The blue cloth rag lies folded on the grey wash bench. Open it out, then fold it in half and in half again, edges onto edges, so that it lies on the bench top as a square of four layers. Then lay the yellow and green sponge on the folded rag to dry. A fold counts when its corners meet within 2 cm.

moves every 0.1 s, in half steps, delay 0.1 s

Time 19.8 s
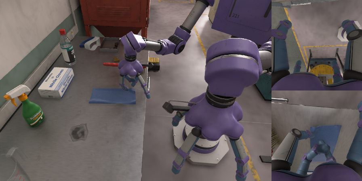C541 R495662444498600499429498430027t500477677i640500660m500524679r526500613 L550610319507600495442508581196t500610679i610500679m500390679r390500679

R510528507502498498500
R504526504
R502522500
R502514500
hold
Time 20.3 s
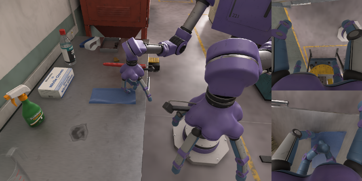C541 R497668445500600500430500429027t500478678i640500660m500524679r526500613 L550610319507600495442508581196t500610679i610500679m500390679r390500679

hold
Rt500509501m500492500
Rt500510502
Rt500512500m500492500
Rt500506499m500492499
Rm500492499
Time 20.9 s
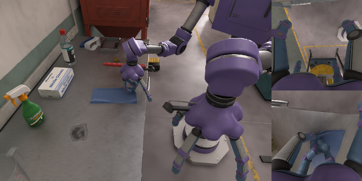C541 R497668445499600500430500429008t500489679i640500660m500517679r526500613 L550610319507600495442508581196t500610679i610500679m500390679r390500679

Rt500501499m500495500
hold
hold
hold
R498492498
R496480496498500500500
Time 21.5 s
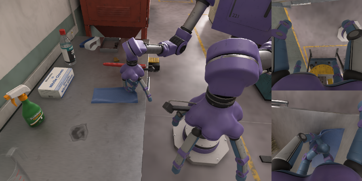C541 R497668445499600500430500429001t500490678i640500660m500511679r526500613 L550610319507600495442508581196t500610679i610500679m500390679r390500679

R494470494498500502500
R494466492498500502500
R494470492498500502500
R494476494
hold
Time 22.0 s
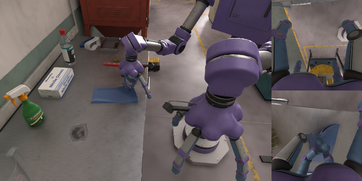C541 R495661443498600498430497429001t500491678i640500660m500511680r526500613 L550610319507600495442508581196t500610679i610500679m500390679r390500679

hold
R500500500
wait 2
R500488500496500504500
R498478498494500506500
R500482500
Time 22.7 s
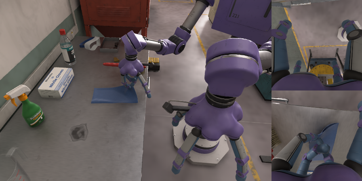C541 R495659443497600497430496429001t500491678i640500660m500511680r526500613 L550610319507600495442508581196t500610679i610500679m500390679r390500679

R500494500
hold
hold
Rt500499499m500501499
hold
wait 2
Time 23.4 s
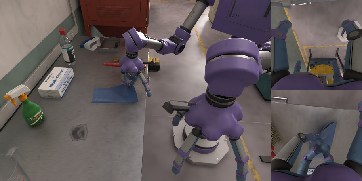C541 R494657443495600496430494429002t500490677i640500660m500511679r526500613 L550610319507600495442508581196t500610679i610500679m500390679r390500679

hold
hold
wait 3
Rt500503500m500498500
hold
hold
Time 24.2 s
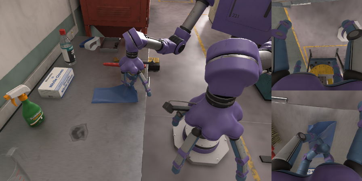C541 R494657443495600496430494429001t500491677i640500660m500512679r526500613 L550610319507600495442508581196t500610679i610500679m500390679r390500679

Rt500500501
hold
Rt500501500
hold
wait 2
R489498491500492500500
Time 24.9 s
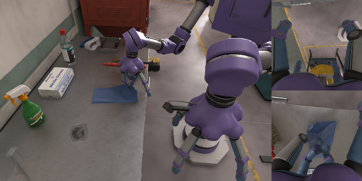C541 R494657443495600496430494429000t500491678i640500660m500511679r526500613 L550610319507600495442508581196t500610679i610500679m500390679r390500679

R477496479502484500500
R464494466504474498500
R457492458504468498500
R455492455502466498500
R455492455502464498500
